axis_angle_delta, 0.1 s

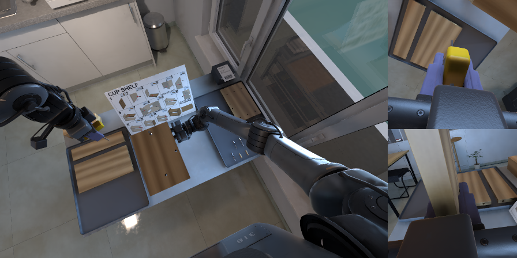R 466 39 207, 0 100 1, 100 0 0, 20. L 495 211 436, -1 0 -100, -95 -31 1, 26. Base. Camera 209 -21 964, 30 -13 -94, -40 -92 0

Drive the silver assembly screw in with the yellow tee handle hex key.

right position: 0.1 0.0 0.0; rotation: -0.49 0.85 -0.21 0.5; gripper: 0.0
left position: -0.9 -2.5 1.1; rotation: -0.01 -0.04 -1.00 8.0; gripper: 0.0
base: 0.0 0.0 0.0
